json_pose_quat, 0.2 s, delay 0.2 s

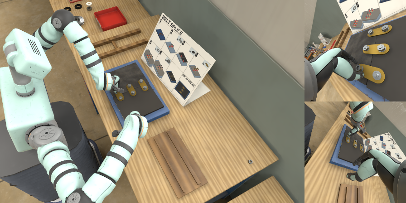R 432 -267 999, 0 0 -100, 41 91 0, 17, tips 13 19 105, 13 60 106, 5 36 62. L 448 14 914, 0 0 -100, -60 -80 0, 18, tips 13 -18 104, 13 -61 105, 5 -36 62. Base. Camera 290 -717 1887, 25 50 -83, 90 -44 0
{"right": {"position": [0.432, -0.267, 0.999], "rotation": [0.001, 0.212, 0.977, 0.002], "gripper": 0.017, "thumb": [0.013, 0.019, 0.105], "index": [0.013, 0.060, 0.106], "middle": [0.005, 0.036, 0.062]}, "left": {"position": [0.448, 0.014, 0.914], "rotation": [0.001, 0.949, -0.314, 0.001], "gripper": 0.018, "thumb": [0.013, -0.018, 0.104], "index": [0.013, -0.061, 0.105], "middle": [0.005, -0.036, 0.062]}, "base": [0.000, 0.000, 0.000]}

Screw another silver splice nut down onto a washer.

{"right": {"rotation": [0.001, 0.212, 0.977, 0.001], "index": [0.013, 0.060, 0.105], "middle": [0.005, 0.037, 0.062]}, "left": {"position": [0.448, 0.014, 0.913], "gripper": 0.013, "thumb": [0.013, -0.022, 0.104], "index": [0.013, -0.057, 0.105], "middle": [0.005, -0.037, 0.061]}}
